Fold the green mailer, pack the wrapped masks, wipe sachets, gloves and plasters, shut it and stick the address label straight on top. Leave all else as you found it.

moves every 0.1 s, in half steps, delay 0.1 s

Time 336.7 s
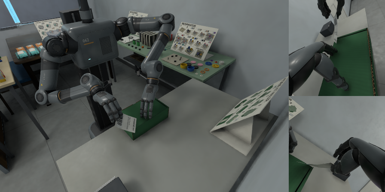C538 R467621368537581454551441438025t517524624i525566625m506566624r486566621e355631420 L500640401499600498527502596096t517513622i529394623m506393625r482393621e534558504

hold
hold
Lm500512501
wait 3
Lm500510502
Rt501501500
Lm500509502
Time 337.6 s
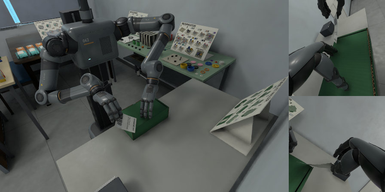C538 R467621368537581454551441438025t517524623i525566625m506566624r486566621e355631420 L500640401499600498527502596096t517513622i529394623m506395624r482393621e534558504

hold
Lm500509502
Lm500508502
Rt500500501 L504508505
L504492505
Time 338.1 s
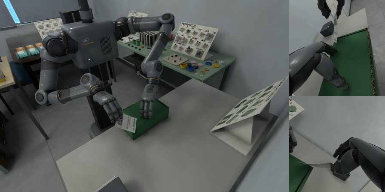C538 R467620368537580454551441438024t517525624i525566625m506566624r486566621e355631420 L500640401499600498527502596096t517513622i529394623m506394625r482393621e534558504

Rt499500500 L514480512506502499500m500508502
R500500500 L531474525503512500500m500501500
L549474542503520500500m500493499
L560476550502526501500m500492498
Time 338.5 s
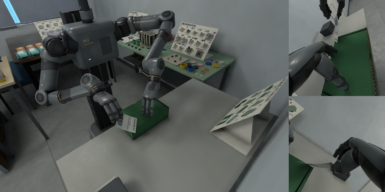C538 R468621368537581454551441438024t517525624i525566625m506566624r486566621e355631420 L503637404500600500530500595096t517513622i529394623m506401626r482393621e534553506

L563480552502528501500
Rt500499500 L563482552502528501500m500497499
L550486543502522501500e503508534
L527492521500512500500e500500517
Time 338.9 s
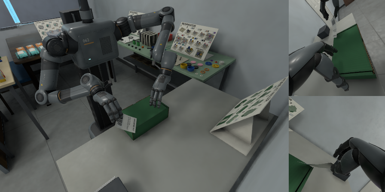C538 R467621368537581454551441438024t516525624i525566625m506566624r486566621e355631420 L515633414499600500546500589096t517513622i529394623m506394625r482393621e535551517

L507498505
hold
hold
hold
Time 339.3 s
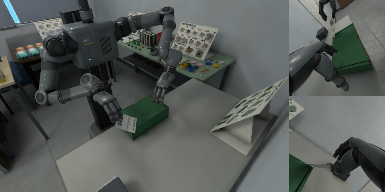C538 R467621368537581454551441438025t516524624i525566625m506566624r486566621e355631420 L519632418499600500553500585096t517513622i529394623m506393624r482393621e535551519

hold
R499500502 L502500501
hold
Rt501501500
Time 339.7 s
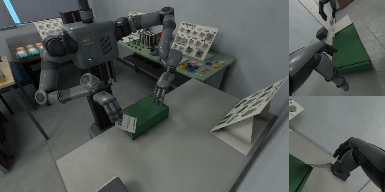C538 R467621368537581454551441438025t516524624i525566625m506566624r486566621e355631420 L520632418499600501553500585096t517513622i529394623m506393624r482393621e535551519

hold
hold
hold
hold
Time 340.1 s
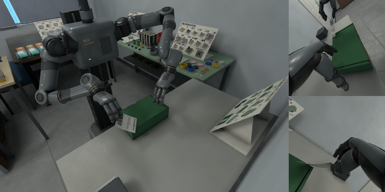C538 R467621368537581454551441438025t517525624i525566625m506566624r486566621e355631420 L520632418499600501553500585096t517513622i529394623m506393624r482393621e535551519

Rt500501500i500498500
Rt500502501i500496499
Rt501503500
Ri500496499
Ri500496499
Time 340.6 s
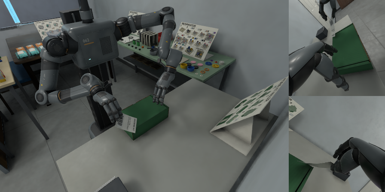C538 R467621368537581454551441438021t518527624i525562624m506566624r486566621e355631420 L520632418499600501553500585096t517513622i529394623m506393624r482393621e535551519

Rt500501500
Ri500497499
Ri500497499
Ri500497499
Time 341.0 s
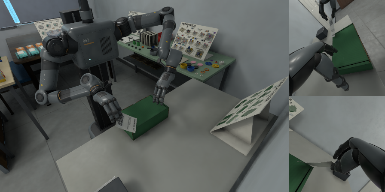C538 R467621368537581454551441438017t518528624i525558623m506566624r486566621e355631420 L520632418499600501553500585096t517513622i529394623m506393624r482393621e535551519

Ri500497499
hold
Ri500498499
R499496502500502500500i500498500
R500482507496508499500i500498500
R501468513492514497500i500498500
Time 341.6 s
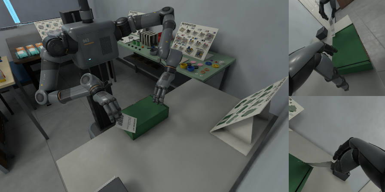C538 R467620368537581454551441438015t518528624i524554621m506566624r486566621e355631420 L520632418499600501553500585096t517513622i529394623m506393624r482393621e535551519

R503462517491518499500i500497499
R505466521490520497500i500497499
R512476535488524496500i500497499
R519486553485530497500i500497499
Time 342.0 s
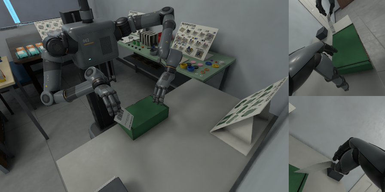C538 R467614371533577446543437436014t518528624i524551621m506566624r486566621e363634421 L520632418499600501553500585096t517513622i529394623m506393624r482393621e535551519

R524488563483532496500i500497499
R524490566483532496500i500497499e569510520
R524492566483532496500
R527498563483530496500
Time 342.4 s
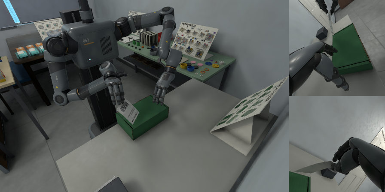C538 R472610384520568430525427436012t518528624i524547620m506566624r486566621e377637426 L520632418499600501553500585096t517513622i529394623m506393624r482393621e535551519

R529504560483530496500
R528506557485530497500
R526508557485530497500
R524508556485530497500e569488524
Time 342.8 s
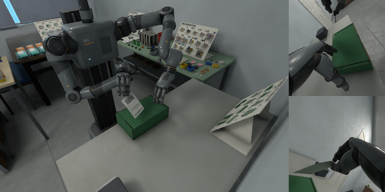C538 R477610396505558419508419442011t518528624i524546619m506566624r486566621e392637432 L520632418499600501553500585096t517513622i529394623m506393624r482393621e535551519

R526508557486528495500e572478509
R525508552486526495500e567476509
R515506530492518497500e542484510
R505502511
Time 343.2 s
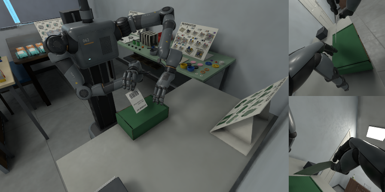C538 R483611408488548413493412452011t518528624i524546619m506566624r486566621e407633436 L520632418499600501553500585096t517513622i529394623m506393624r482393621e535551519

hold
L497498500
hold
hold
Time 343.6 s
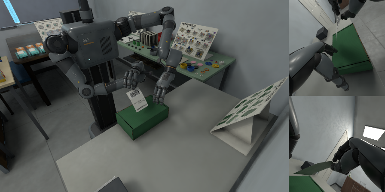C538 R483612410486548413491412453011t518528624i524546619m506566624r486566621e409633436 L520632418499600501553500585096t517513622i529394623m506393624r482393621e535551519

hold
hold
hold
R499530502493500503500
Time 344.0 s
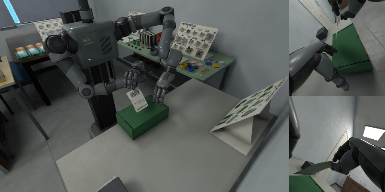C538 R483612409486548413492412453011t518528624i524546619m506566624r486566621e409633436 L520632418499600501553500585096t517513622i529394623m506393624r482393621e535551520

R500560503490500503500
R500566500490500503500
R500558500
R501552498
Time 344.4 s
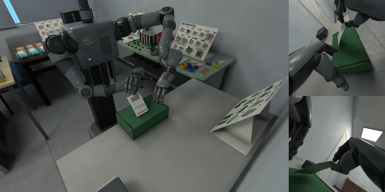C538 R483621410485543411493410458011t518528624i524546619m506566624r486566621e406634437 L520632418499600501553500585096t517513622i529394623m506393624r482393621e535551520

R502546497500500500500
R501534498
R501524498
R501520498
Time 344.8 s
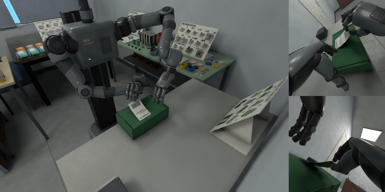C538 R483631409485542411494409459011t518528624i524546619m506566624r486566621e405635439 L520632418499600501553500585096t517513622i529394623m506393624r482393621e535551520

R501518498
R500512500 L500500500
R500504500
hold
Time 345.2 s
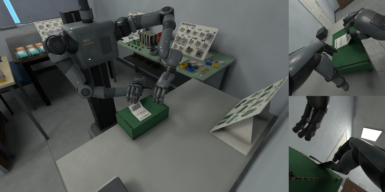C538 R484635409485542411494409458011t518528624i524546619m506566624r486566621e405635440 L520632418499600501553500585096t517513622i529394623m506393624r482393621e535551520

hold
hold
Rt499499499i502520505 L471510482499512502500
L444520465495524504500
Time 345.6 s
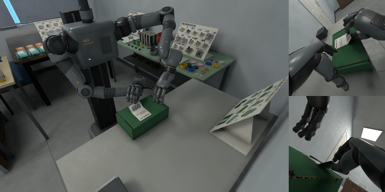C538 R484635409485542411494409458011t518528624i524546619m506566624r486566621e405635440 L520632418499600501553500585096t517513622i529394623m506393624r482393621e535551520

Ri501515504 L434526455495530504500
L440524457496528502500
Rt499500500 L455524466499524502500e494522449
L473524479501518498500
